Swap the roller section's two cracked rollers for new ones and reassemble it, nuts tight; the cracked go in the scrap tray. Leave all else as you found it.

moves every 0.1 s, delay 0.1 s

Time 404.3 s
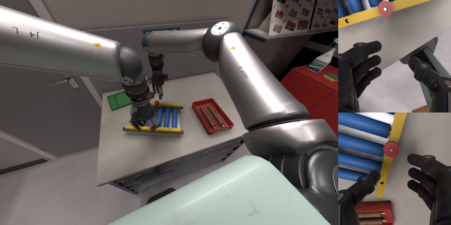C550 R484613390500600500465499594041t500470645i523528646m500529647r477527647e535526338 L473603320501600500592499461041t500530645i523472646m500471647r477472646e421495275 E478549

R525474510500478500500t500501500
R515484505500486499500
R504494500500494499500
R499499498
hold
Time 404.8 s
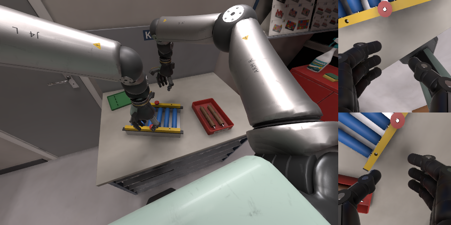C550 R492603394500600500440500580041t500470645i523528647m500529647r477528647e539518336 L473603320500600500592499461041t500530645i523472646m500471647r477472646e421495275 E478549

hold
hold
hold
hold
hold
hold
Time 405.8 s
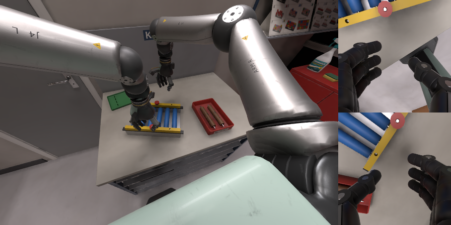C550 R493604394500600500440500580041t500470645i523528647m500529647r477528647e539518336 L473603320500600500592499461041t500530645i523472646m500471647r477472646e421495275 E478549

done
